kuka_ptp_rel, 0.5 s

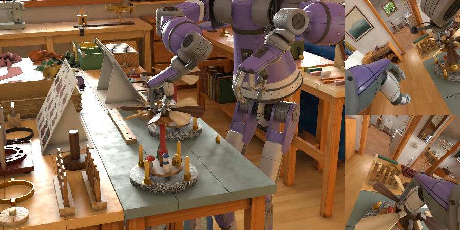R joints 105 -8 -96 55 55 -102 119, 579 42 245, 4 -2 -100, 55 -84 4, 0, tips 16 37 124, 16 57 125, 7 45 62, -10 43 56. L joints 104 75 -78 103 84 -59 10, 517 323 327, 1 -2 -100, -94 34 -2, 44, tips 15 -17 124, 23 -76 125, 7 -76 125, -10 -40 66. Torso joints 482. Base. Camera 1581 1000 701, -70 -63 -32, -67 75 -2

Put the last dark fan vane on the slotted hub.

R: PTP_REL {A1 0.00, A2 0.03, A3 0.00, A4 0.05, A5 0.00, A6 -0.01, A7 0.02}
R: GRIP(3.9)
R: SET_thumb({thumb_x -1.9, thumb_y -27.9, thumb_z 11.4})
R: SET_index({index_x -6.1, index_y 30.4, index_z 13.4})
